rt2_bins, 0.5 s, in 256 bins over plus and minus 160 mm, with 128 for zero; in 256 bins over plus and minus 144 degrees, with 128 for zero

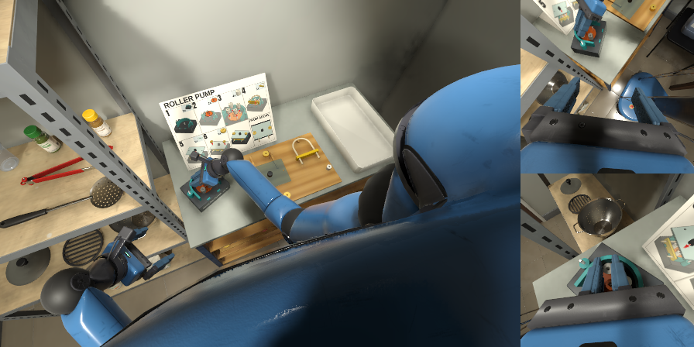R 562 -5 90, 34 63 -70, 88 -48 0, 18. L 336 155 255, 32 -48 -82, -92 -36 -15, 94. Camera 87 -31 912, 41 -22 -88, -48 -88 0

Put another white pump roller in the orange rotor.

0 128 128 123 128 128 128 168 128 128 128 128 128 128 0
